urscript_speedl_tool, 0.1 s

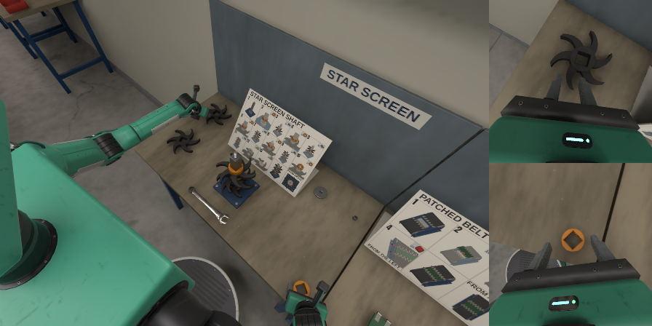R 206 890 78, 17 86 48, 94 1 -34, 80. L -190 893 890, 24 81 53, 91 0 -41, 34. Base. Camera 956, 1 83 55, 100 -2 0

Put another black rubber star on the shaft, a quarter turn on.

speedl(in_tool([0.000, 0.000, 0.000, 0.00, 0.00, 0.00]), a=5) # right
rq_move(70) # right
speedl(in_tool([0.003, -0.002, 0.045, 0.00, 0.00, 0.00]), a=5) # left
rq_move(176) # left
set_base([0.000, 0.000, 0.00])
